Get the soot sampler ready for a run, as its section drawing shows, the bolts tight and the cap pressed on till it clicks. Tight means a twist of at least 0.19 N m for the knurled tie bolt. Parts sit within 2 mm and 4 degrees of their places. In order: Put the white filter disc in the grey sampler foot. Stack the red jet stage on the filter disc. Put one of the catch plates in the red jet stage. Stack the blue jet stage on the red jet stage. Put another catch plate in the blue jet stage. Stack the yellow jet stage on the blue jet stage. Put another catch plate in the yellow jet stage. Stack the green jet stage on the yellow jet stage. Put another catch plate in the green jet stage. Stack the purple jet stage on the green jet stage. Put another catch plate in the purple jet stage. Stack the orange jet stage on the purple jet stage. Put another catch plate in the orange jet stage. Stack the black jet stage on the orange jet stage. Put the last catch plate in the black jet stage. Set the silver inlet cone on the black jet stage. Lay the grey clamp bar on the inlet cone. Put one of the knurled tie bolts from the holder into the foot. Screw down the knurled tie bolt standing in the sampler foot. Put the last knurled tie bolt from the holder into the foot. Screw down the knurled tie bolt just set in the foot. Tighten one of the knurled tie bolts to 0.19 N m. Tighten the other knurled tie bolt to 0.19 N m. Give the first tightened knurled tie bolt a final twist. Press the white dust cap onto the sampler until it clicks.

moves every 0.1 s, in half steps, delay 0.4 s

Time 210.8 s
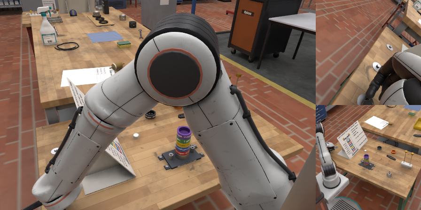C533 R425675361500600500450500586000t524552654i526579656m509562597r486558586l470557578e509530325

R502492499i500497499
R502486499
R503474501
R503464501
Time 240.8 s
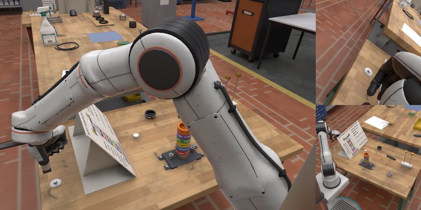C533 R408658391502600500462501592005t525547655i525586657m509561606r486557594l470556584e506533334

R504522500
R502510499
hold
R502498499
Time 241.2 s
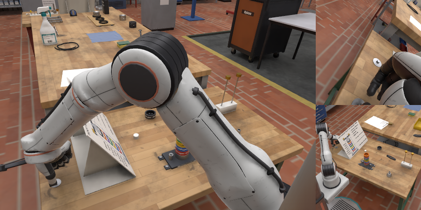C533 R409674392501600500462501592005t525547655i525586657m509561606r486557594l470556584e499539337

hold
hold
hold
R504502500
R505504497
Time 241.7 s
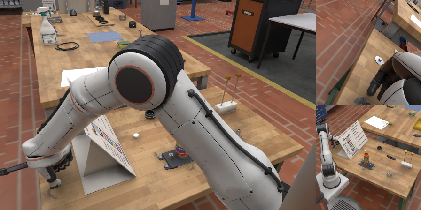C533 R409676392501600500462500592005t525547655i525586657m509561606r486557594l470556584e497541338

R505508497
R505508497
R504510498
R502510499
R502510499
R503508501
